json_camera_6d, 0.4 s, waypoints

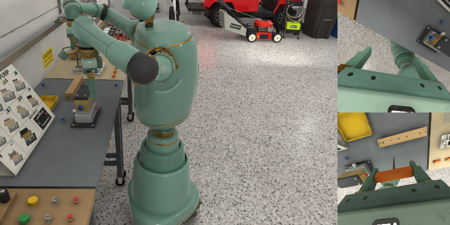R -484 -331 1497, -5 87 49, -3 -49 87, 79. L -286 -93 1057, -4 87 49, -30 -48 83, 110. Base. Camera 1567, 4 -87 -49
{"right": {"position": [-0.484, -0.331, 1.497], "rotation": [-0.998, -0.024, -0.050, -0.032, -0.491, 0.870], "gripper": 0.079}, "left": {"position": [-0.286, -0.093, 1.057], "rotation": [-0.953, 0.112, -0.282, -0.300, -0.477, 0.826], "gripper": 0.110}, "base": [0.000, 0.000, 0.000]}

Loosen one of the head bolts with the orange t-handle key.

{"right": {"position": [-0.427, -0.260, 1.372], "rotation": [-0.998, -0.023, -0.051, -0.034, -0.486, 0.873], "gripper": 0.070}, "left": {"position": [-0.286, -0.093, 1.057], "rotation": [-0.953, 0.112, -0.282, -0.300, -0.477, 0.826], "gripper": 0.110}, "base": [0.000, 0.000, 0.000]}
